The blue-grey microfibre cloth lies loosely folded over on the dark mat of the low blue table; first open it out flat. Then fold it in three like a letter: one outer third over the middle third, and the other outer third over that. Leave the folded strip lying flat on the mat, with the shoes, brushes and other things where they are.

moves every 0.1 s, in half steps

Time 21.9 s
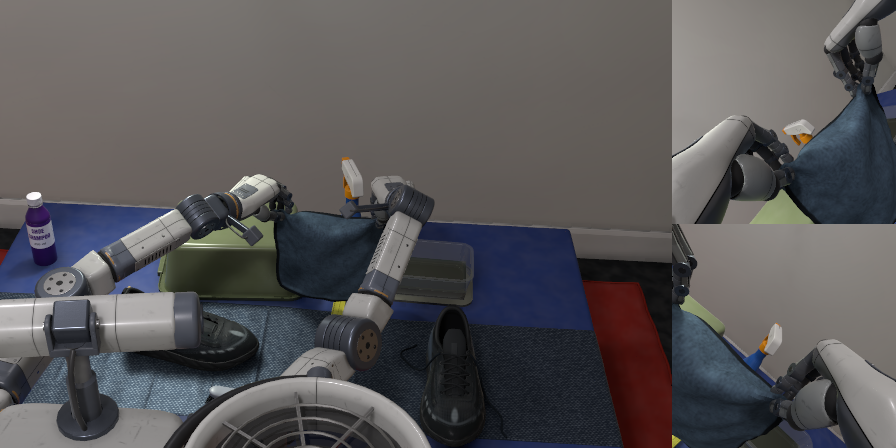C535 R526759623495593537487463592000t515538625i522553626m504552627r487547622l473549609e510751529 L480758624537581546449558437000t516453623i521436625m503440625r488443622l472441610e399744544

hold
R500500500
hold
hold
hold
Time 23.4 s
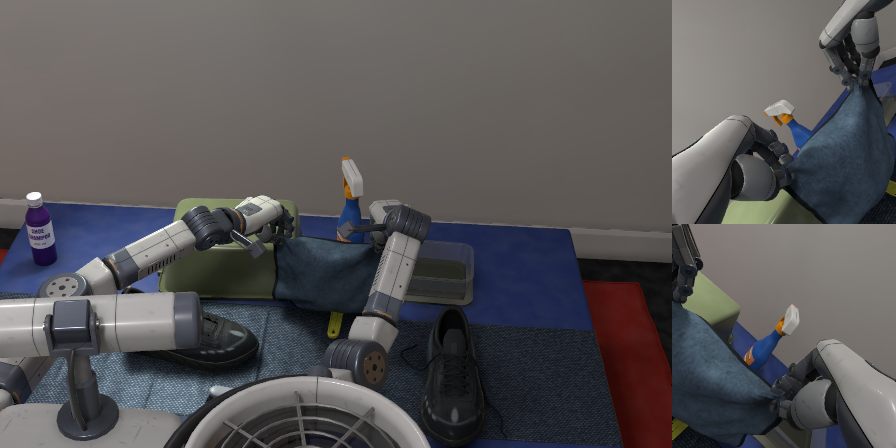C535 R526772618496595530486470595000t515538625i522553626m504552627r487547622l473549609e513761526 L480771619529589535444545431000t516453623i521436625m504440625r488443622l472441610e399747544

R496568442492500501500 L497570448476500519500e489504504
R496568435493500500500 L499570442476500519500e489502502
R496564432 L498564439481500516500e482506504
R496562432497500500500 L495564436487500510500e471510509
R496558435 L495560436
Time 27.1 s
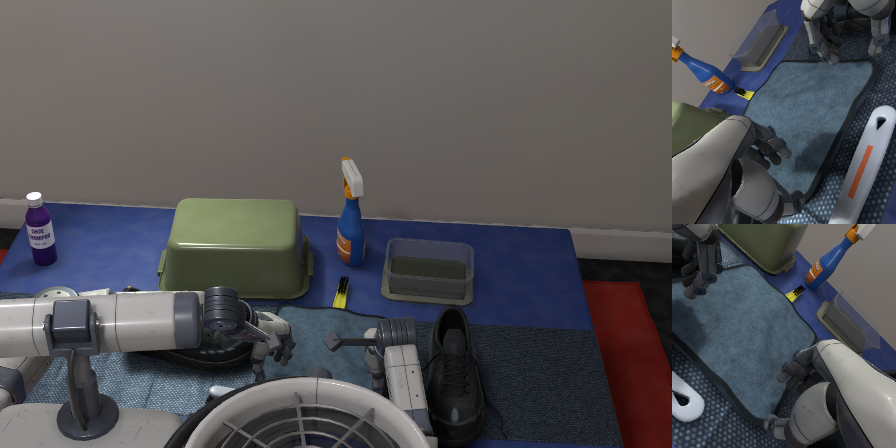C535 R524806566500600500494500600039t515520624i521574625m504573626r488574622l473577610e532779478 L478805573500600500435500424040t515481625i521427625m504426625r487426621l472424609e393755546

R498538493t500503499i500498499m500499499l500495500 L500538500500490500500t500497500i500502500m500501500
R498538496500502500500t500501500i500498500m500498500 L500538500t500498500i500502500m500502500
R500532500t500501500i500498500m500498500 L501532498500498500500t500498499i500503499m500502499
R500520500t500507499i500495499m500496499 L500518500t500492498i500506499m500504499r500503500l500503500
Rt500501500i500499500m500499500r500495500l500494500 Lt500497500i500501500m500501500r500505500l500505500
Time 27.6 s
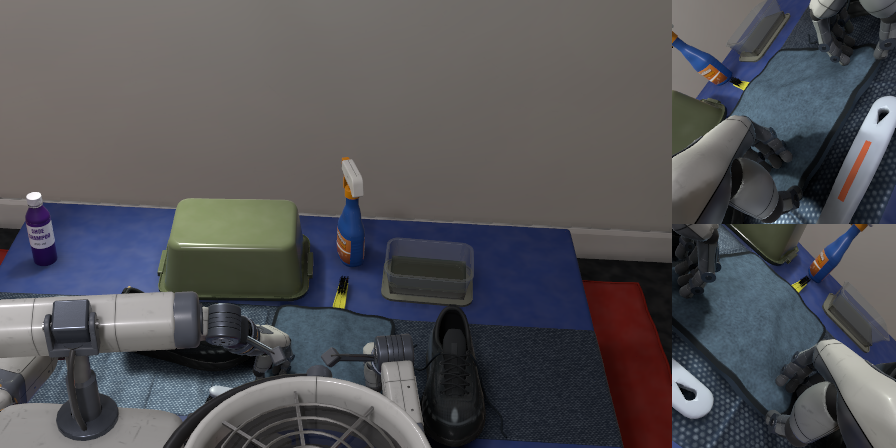C535 R524814565500600501496499600028t515526624i521568625m504569625r488569622l472572610e531783476 L478813573500600500439501421027t515474624i521432625m504431625r487432621l472430609e395760546

Rt500506499i500497500m500498500r500494500 Lt500494499i500503500m500501500
Rt501509498i500495499m500497499 Lt501491498i500505499m500503500r500503500
R501506498t501510498i500494499m500496499l500498500 Lt501490498i500506499r500502500l500502500
Rt501509498i500493499m500495499r500498500l500498500 L498506499t501491498i499507499m500504500
R500504500t500506499i500494499 L498504499t500494498i499507498m500505499r500502500l500502500
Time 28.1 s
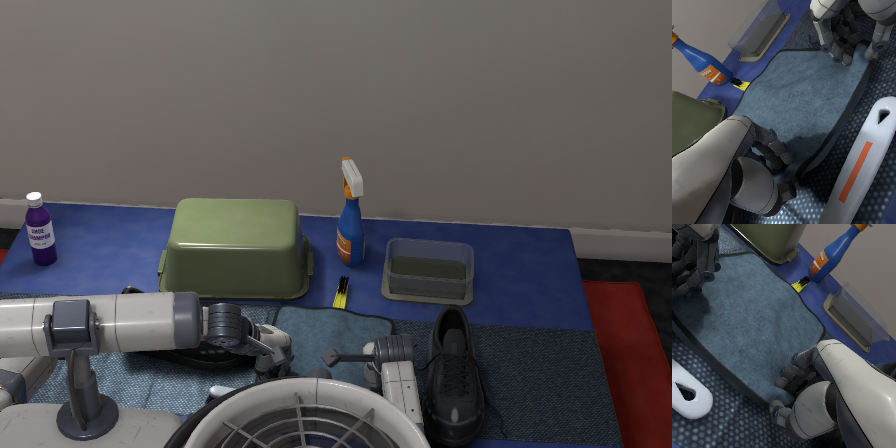C535 R524814565500600501496499600014t516536622i521564625m504566625r488563622l472565610e531783476 L478813573501600501439501421014t516463622i521436625m504432625r488436621l472435609e395760546

Rt500505499i500495499m500495500r500498500l500498500 L497504500t500496499i500506499r500502500l500502500
R500502500t500504499i500495499r500498500l500497500 Lt500497499i500504499m500505499r500503500l500502500
R502502501t500503499i500495499m500495499r500497500 L499502502i500503500l500502500
R502504501t500503499l500497500 L500502503t500498500i500504500m500503500r500502500l500502500
R502504501i500496499m500496499r500498500 L499502504t500498500i500504499m500503500
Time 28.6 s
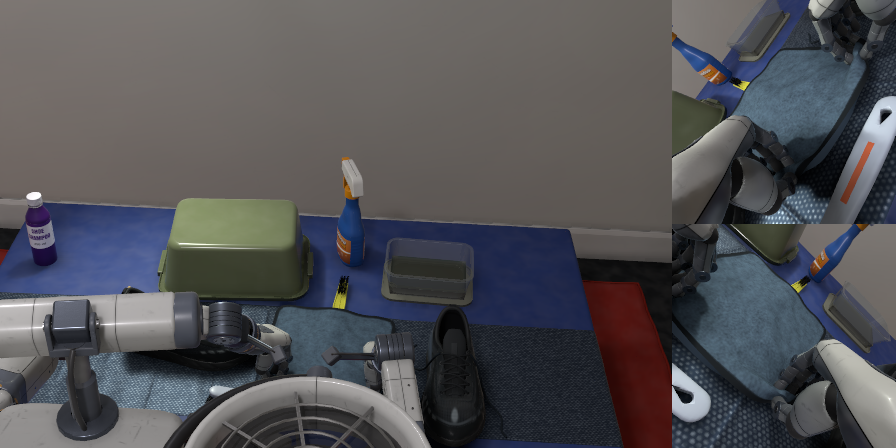C535 R524814566500600501496499600005t516540621i521559624m504562624r488559622l472561610e531783477 L478813574500600500439500421006t516460621i521441624m504437624r488440621l472438609e395760546

R502502501 Lt500497500r500502500l500502500
R502502501t500503500r500499500l500499500 L498502503t500496499i500504499m500503500r500502500l500502500
R500502503r500499500 L499502504r500502500
R502502504t500504499i499497499m500497499r500499500l500499500 Lt500496499l501502500
R502500501i499496500m500497500r500498500l500498500 L500500503i499504499m500502500r500502500
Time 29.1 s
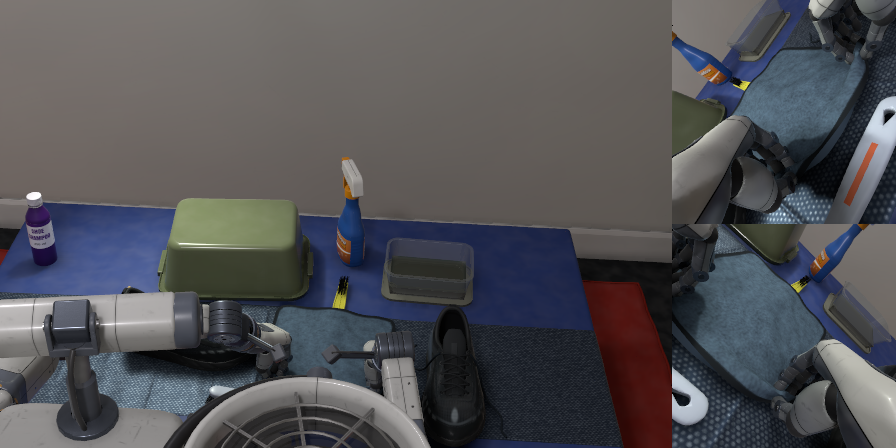C535 R524814567500600500496500600003t516541621i521558624m504559624r488557622l472559610e531782478 L478813574500600500439500421003t516459622i521442624m504440624r488442621l472441609e395760546

R501490498 L498492499t500495499
R499480494t500505499 L498480496i500505499m500502500l500501500
R499472492i500495498m500497499r500498500l501498500 L499472492t500494498m500502499r500501500l500502500
R499474492t500507498i500494498 L499472492i500506498m500502499r500501500
R499484494 L499482494t500494498m500502499r500502500
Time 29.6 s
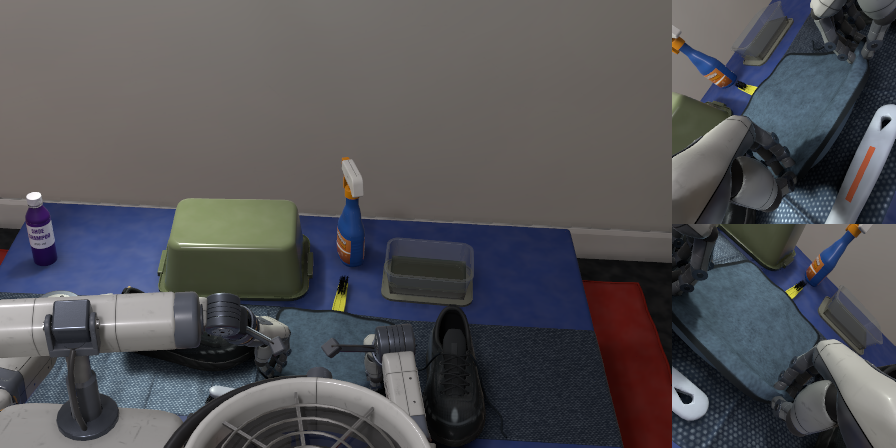C535 R524809565500600500496500600002t516541622i521558625m504557624r488555622l473556610e532780477 L478807573500600500439500421002t516459622i521442625m504442624r488444621l473443609e394757546

hold
Rr500499500
Rm500498500l500499500
R500496500 L501498498t500494498
R499478492503496500500m500497500 L499480484501496498500l500501500
R499460484504492501500i500493498 L499462472504492498500
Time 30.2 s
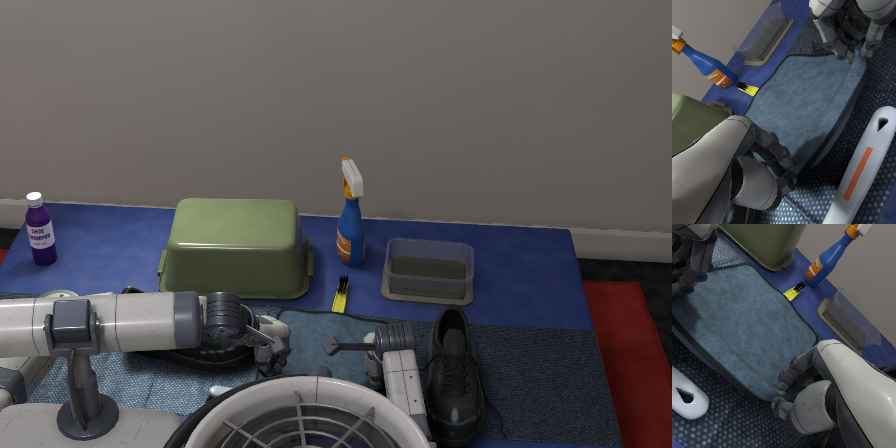C535 R524807564500600501495499600002t516541622i521558625m504557625r488554622l473555610e532780476 L478806571500600500440500420002t516458622i521442625m504442624r488446621l473443609e394756546

R498452483503490500500t500507498 L497454470504492498500i500506498
R498452486500492500500t500508498r500499500l500499500 L497454473500492500500
R500452490497492500500m501497499 L500454477497490500500t500494498
R500458493496492499500i499492498r500498500 L502458481496492502500
R499476494t500508497l500499500 L500474490
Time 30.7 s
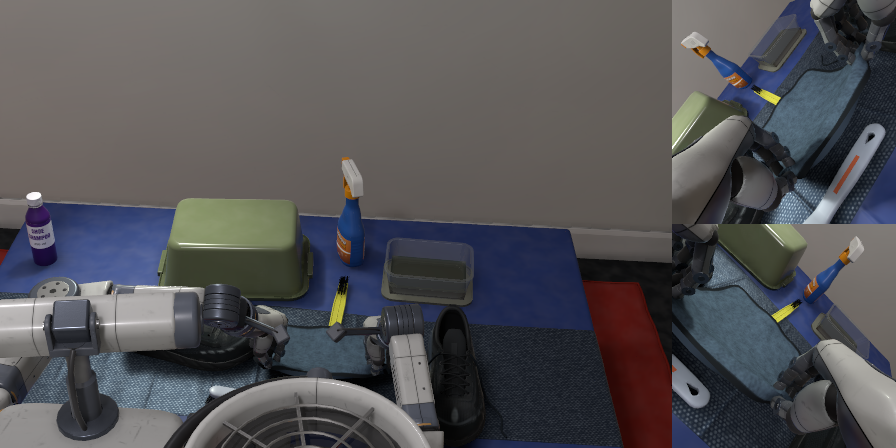C535 R523794561500600501487499599001t516541623i521558625m504556625r488552622l473554610e534773477 L477793564501600500447501415001t516458622i522442625m504442624r488446621l473444609e395750546

R500492497t500509497m500496499 L500492497m500502500
Ri500492497l500499500 L500500500499500502500
Ri500491497r500499500 Li499507498
Rt500510496m500496498l500499500
L500500500t500493498r500501500
Ll500501500
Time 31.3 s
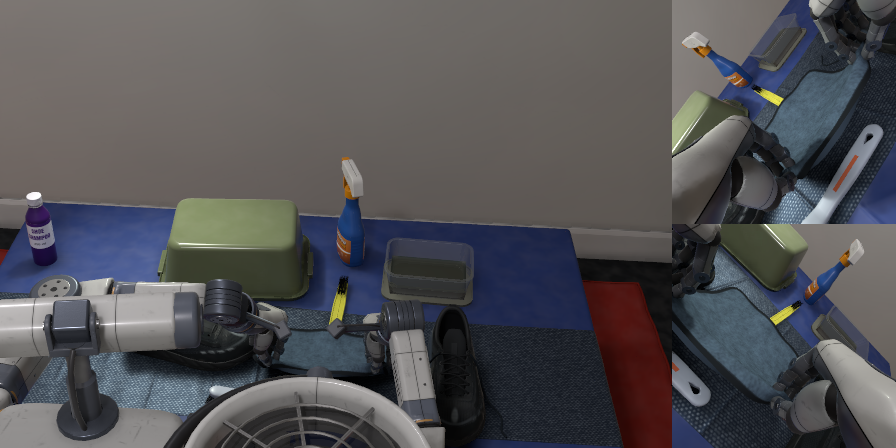C535 R523793561500600500486500599001t517540623i521557626m504555625r488551622l472553610e534773477 L477792564500600500447500415001t516459622i521442625m504443624r488446621l473444609e395749546

R500500500500498500500 L499498494500498500500m500502499
R500496500500496500500 L498494486500496500500t500492497i500508498e501484498
R500492500500494500500 L497490480501494498500e500472497
R500492500500492500500 L497490478500492500500r500501500e501472496
R499494502 L497494480m501503499l500501500e502484497
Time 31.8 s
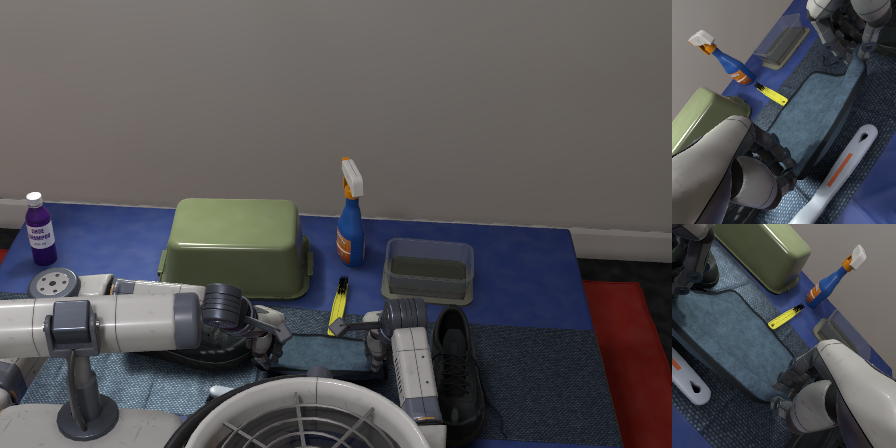C535 R523792561500600500482500598001t517540623i521557626m504555625r488551622l472553610e535772477 L477790560500600500451500413001t516459622i522443625m504443624r488447621l473445609e396745545

R500496500500498500500 L500496490500498500500
hold
hold
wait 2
R499504502498500499500 L499504502499500502500
R498520506491504498500 L500520513492504504500
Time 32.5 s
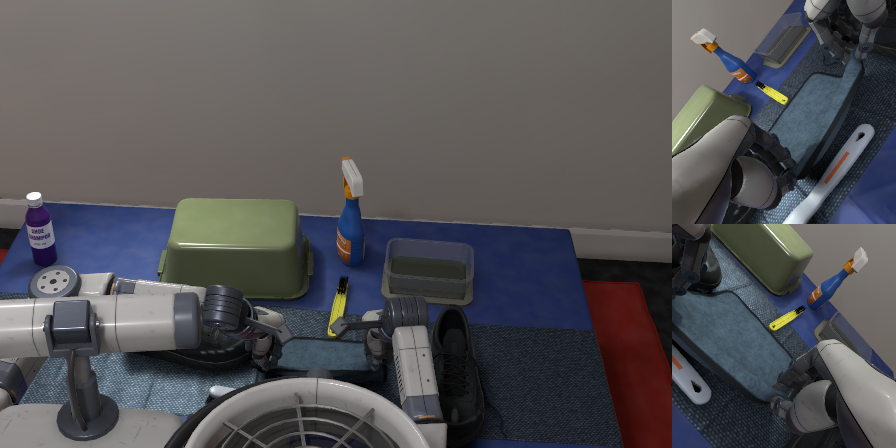C535 R523792561500600500481500598000t517540623i521557626m504555625r488551622l472553610e535771477 L477790559500600500452500412000t516459623i522443625m504444624r488448621l472446609e396744545

R499538512482508497500 L501538526486508509500
R501548516480510497500 L501546533482510511500
R503546520480508497500 L502546534482508511500
R501544526477504498500 L504542538482504511500
R501542528475502496500 L503540540483502510500t500491497
